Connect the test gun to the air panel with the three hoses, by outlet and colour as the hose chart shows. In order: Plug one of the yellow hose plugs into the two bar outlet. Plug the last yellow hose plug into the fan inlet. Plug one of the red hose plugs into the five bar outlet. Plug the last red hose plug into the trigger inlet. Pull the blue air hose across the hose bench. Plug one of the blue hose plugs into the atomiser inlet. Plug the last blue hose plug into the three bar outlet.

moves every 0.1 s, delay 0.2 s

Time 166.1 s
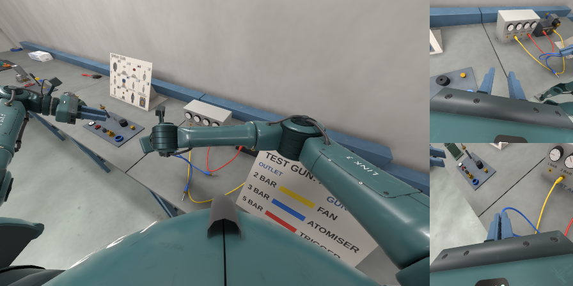C547 R447597346455568558585512551004e546555309 L389584372570558541549503413029e383563283 E503547

R483547504506485500500e490519491
R486547503507485500500e491524488
R490546502507485500500e492525487
R493543501506486500500
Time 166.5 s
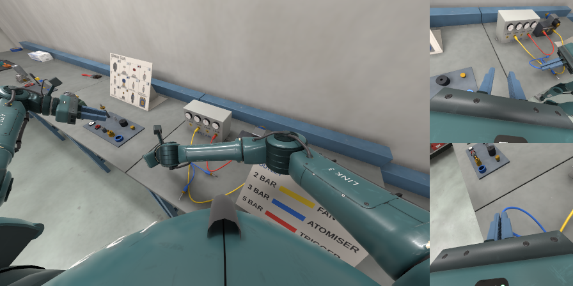C547 R439617349444564553572506569004e541563305 L389584372570558541549503413029e383563283 E503547

R496534501505489501500
R499524500503492501500
R501513500
R500505500
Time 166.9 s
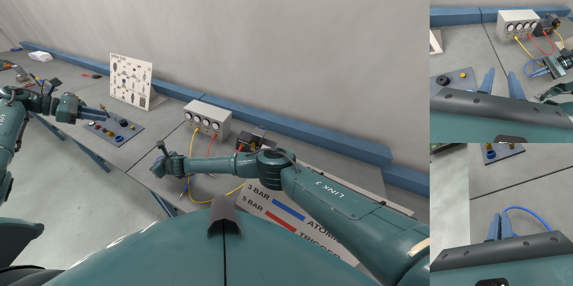C547 R436633349435559547559501581004e537572300 L389584372570558541549503413029e383563283 E503547

hold
hold
hold
R501499500501499500500
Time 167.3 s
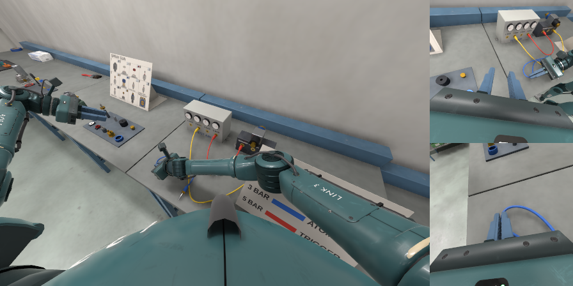C547 R436635349433559546557500582004e536573299 L389584372570558541549503413029e383563283 E503547

hold
R500500501500500500500
hold
R500500500
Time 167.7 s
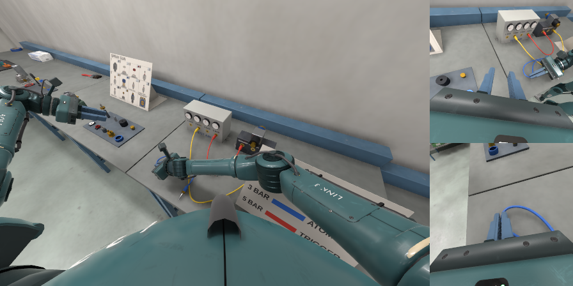C547 R436635349433558546556500583004e536573299 L389584372570558541549503413029e383563283 E503547

hold
hold
hold
hold
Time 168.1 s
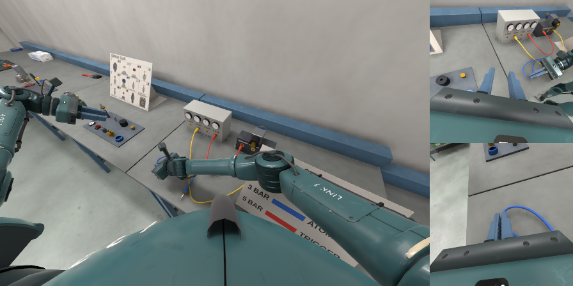C547 R436635349433558546557500582004e536573299 L389584372570558541549503413029e383563283 E503547

hold
hold
hold
hold
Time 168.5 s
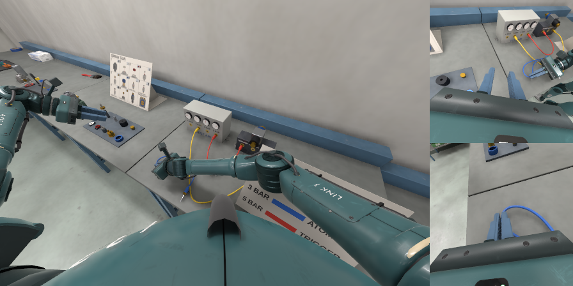C547 R436635349433558546557500582004e536573299 L389584372570558541549503413029e383563283 E503547

hold
hold
hold
hold
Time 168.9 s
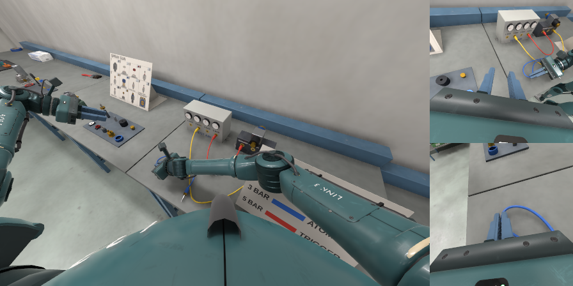C547 R436635349433558546557500582004e536573299 L389584372570558541549503413029e383563283 E503547

hold
hold
hold
hold
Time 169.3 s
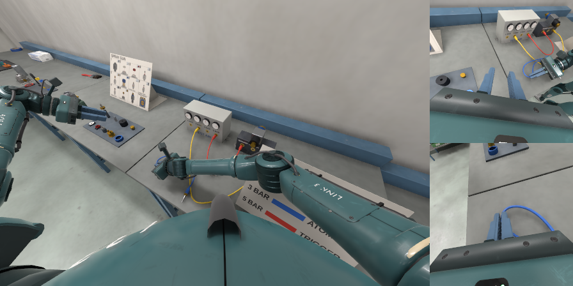C547 R436635349433558546557500582004e536573299 L389584372570558541549503413029e383563283 E503547

hold
hold
hold
hold
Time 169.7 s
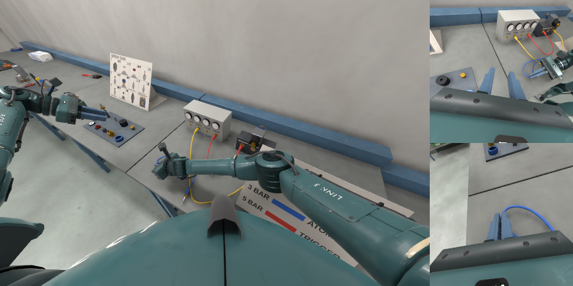C547 R436635349433558546557500582004e536573299 L389584372570558541549503413029e383563283 E503547

hold
hold
hold
hold
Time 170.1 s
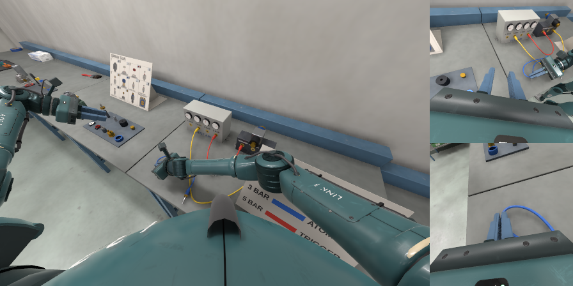C547 R436635349433558546557500582004e536573299 L389584372570558541549503413029e383563283 E503547

hold
hold
hold
hold
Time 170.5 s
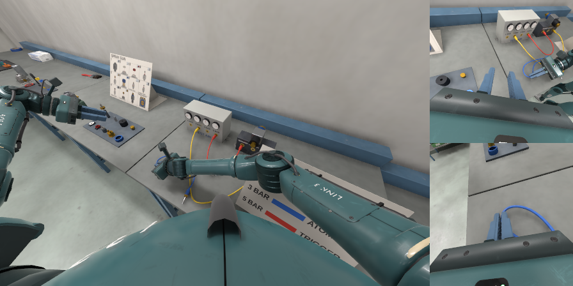C547 R436635349433558546557500582004e536573299 L389584372570558541549503413029e383563283 E503547

hold
hold
hold
hold
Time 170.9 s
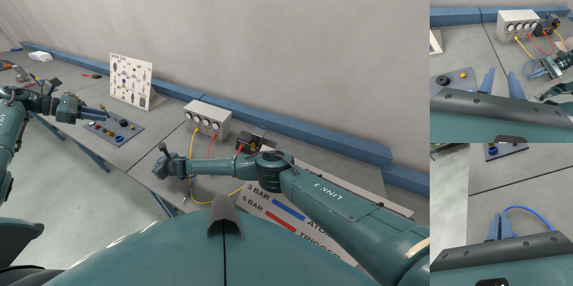C547 R436635349433558546557500582004e536573299 L389584372570558541549503413029e383563283 E503547

hold
hold
hold
hold
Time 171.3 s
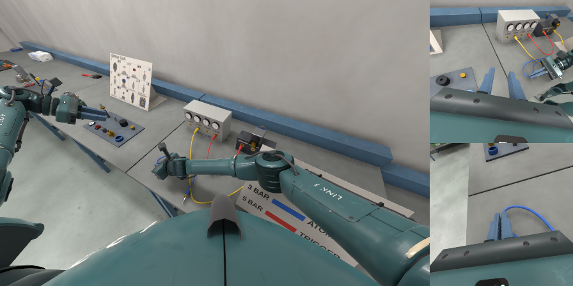C547 R436635349433558546557500582004e536573299 L389584372570558541549503413029e383563283 E503547

hold
hold
hold
hold
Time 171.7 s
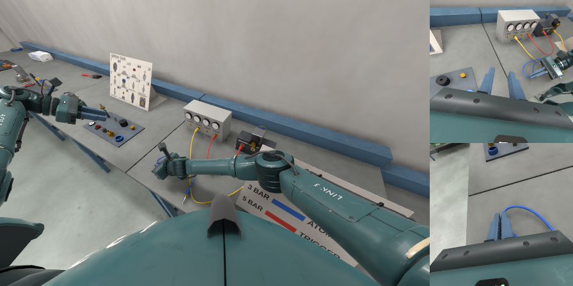C547 R436635349433558546557500582004e536573299 L389584372570558541549503413029e383563283 E503547

hold
hold
hold
hold
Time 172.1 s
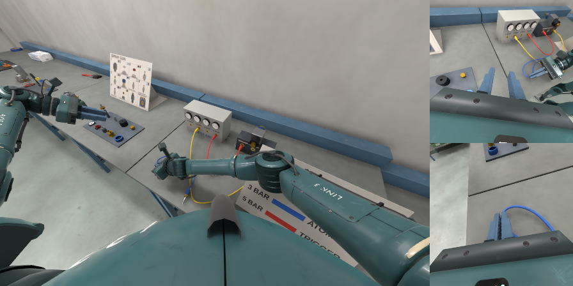C547 R436635349433558546557500582004e536573299 L389584372570558541549503413029e383563283 E503547

hold
hold
hold
hold
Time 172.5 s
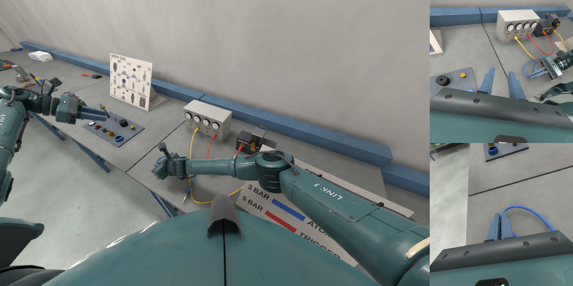C547 R436635349433558546557500582004e536573299 L389584372570558541549503413029e383563283 E503547

hold
hold
hold
hold
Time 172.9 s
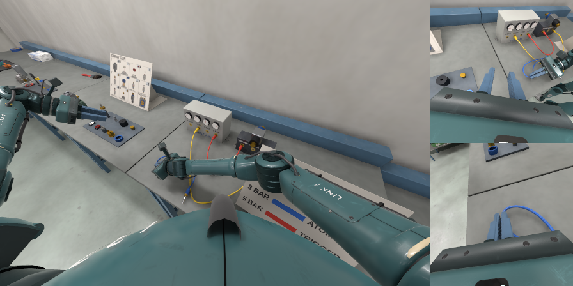C547 R436635349433558546557500582004e536573299 L389584372570558541549503413029e383563283 E503547

hold
hold
hold
R500500500500500500525
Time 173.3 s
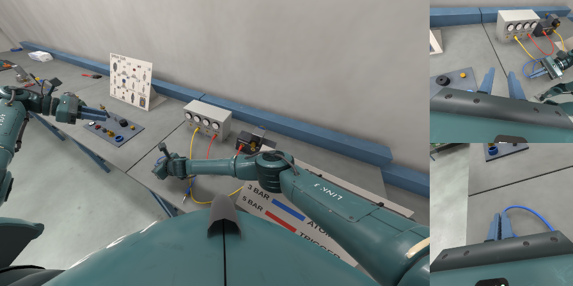C547 R436635349433558546557500582004e536573299 L389584372570558541549503413029e383563283 E503547

hold
hold
hold
hold
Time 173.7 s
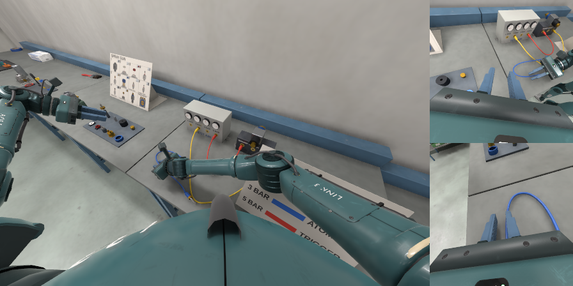C547 R436635349433558546557500582024e536573299 L389584372570558541549503413029e383563283 E503547

hold
hold
hold
R500498500
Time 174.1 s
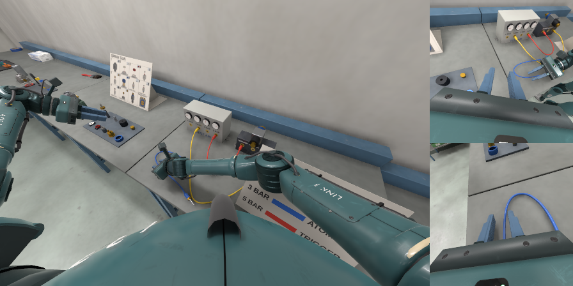C547 R436635349433558546557500582029e536573299 L389584372570558541549503413029e383563283 E503547

R502489499
R504478498
R509469495500497499500e519476517
R515464492499494498500
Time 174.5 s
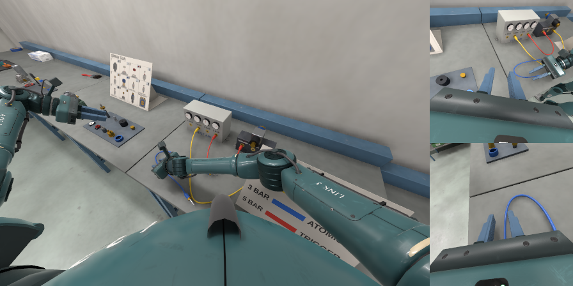C547 R437632349433558546557500582029e537572300 L389584372570558541549503413029e383563283 E503547

R524463489498492499500
R530464484496492500500
R532468483495493500500e538464512
R531473483495495501500e536469507
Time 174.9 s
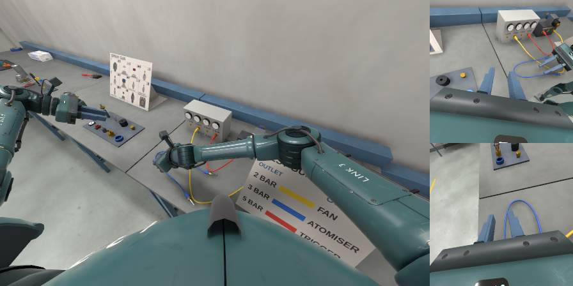C547 R444616345430560540550501587029e548561307 L389584372570558541549503413029e383563283 E503547

R525481487e528479503
R518487491e521490500
R510493495e511494500
R504497498e505497500
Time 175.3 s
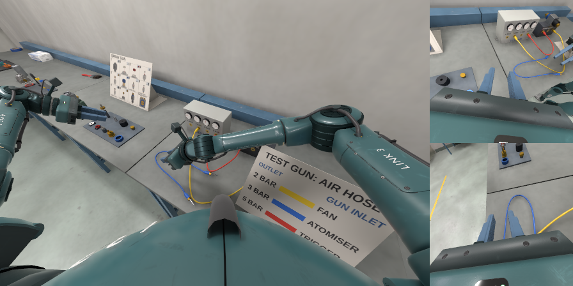C547 R455606338428561533545506589029e563549310 L389584372570558541549503413029e383563283 E503547

R501499499
hold
hold
hold
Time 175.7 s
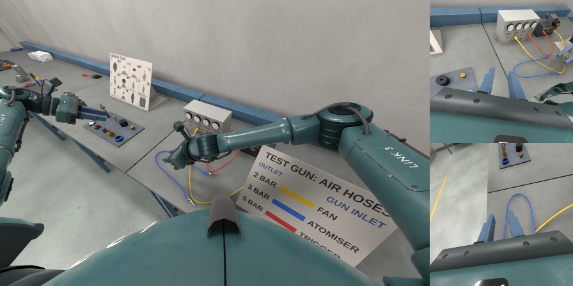C547 R457604337428561532545506589029e566547310 L389584372570558541549503413029e383563283 E503547

R512492499498502500500 L513503493500503501500
R525483498496505499500 L527505485500507501500
R534475497493510499500 L540507479500512502500e499517485
R535471495490513499500 L547508477500515503500e502517489
R536469495487514500500e529474493 L552511476500518503500
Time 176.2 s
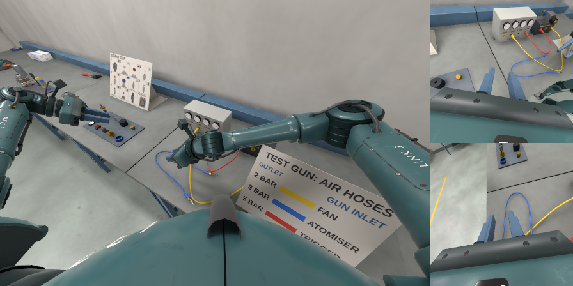C547 R462601337429562533548508587029e572545310 L394585369571559538545503411029e382566279 E503547

R536470495486514501500e531473490 L551511476500519502503e502508497
R540471494485512502500 L550512475500519502500e506512498
R544472494484510503500 L548513475501519502500
R548473495485508504500 L547514475501519502500
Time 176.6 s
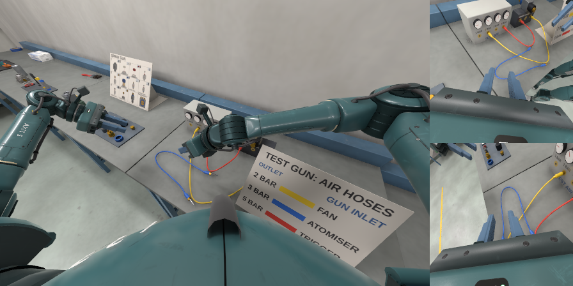C547 R477588334435567535564522574029e585535306 L415589359576562520522505403031e383572275 E503547

R549474495486506504500 L545514474500519502500
R550477495487504504500 L542516473500520501500
R551479496488502505500 L540518472500520500500
R552480497490500505500 L538519471499519500500
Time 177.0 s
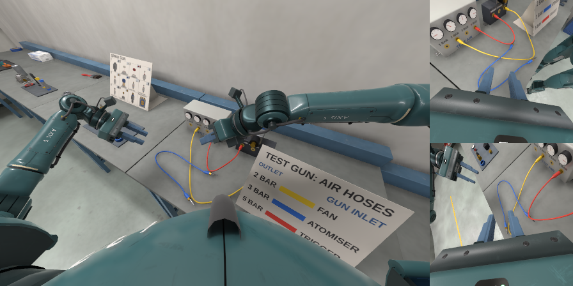C547 R497576331435570529570541559029e603528296 L434595348576565500494506400032e387577276 E503547

R553482497491500504500 L536520470499519501503
R553483498493500503500 L533521470500520500500
R553483498495500502500 L531523469499520500500
R550484499497499501500 L528525469498519500500
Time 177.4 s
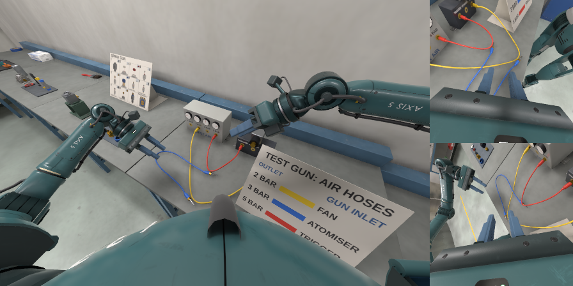C547 R518567329430569520568554551029e620529279 L451603336572566478466506406035e392582277 E503547

R546486499498499501500 L525527469498519500500
R537488499 L520528471498518500500e510506504
R526490500 L515527474498516500500e509504504
R513494500 L508523483498512499500
